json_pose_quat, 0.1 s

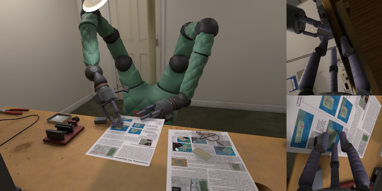R 507 -17 781, 33 56 -76, 38 66 65, 26. L 424 55 765, 69 -71 -12, -17 0 -98, 30. Camera 1033 260 1120, -89 -28 -36, -28 96 -4
{"right": {"position": [0.507, -0.017, 0.781], "rotation": [0.091, 0.242, 0.907, 0.332], "gripper": 0.026}, "left": {"position": [0.424, 0.055, 0.765], "rotation": [0.212, -0.325, 0.676, -0.626], "gripper": 0.030}}

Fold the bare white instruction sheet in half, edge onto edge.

{"right": {"position": [0.506, -0.016, 0.778], "rotation": [0.089, 0.242, 0.908, 0.331]}}
